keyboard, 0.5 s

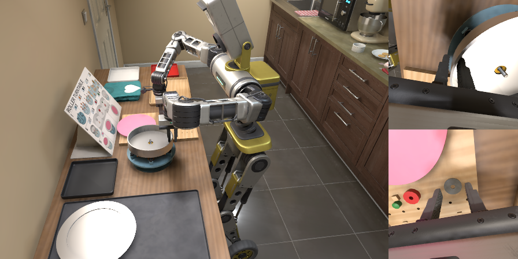R -178 875 1306, 0 100 0, -12 0 99, 44. L -96 818 1010, -1 100 0, -99 -1 -12, 16. Base. Camera 921, 0 60 80, 100 0 0

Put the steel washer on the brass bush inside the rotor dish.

R> f12
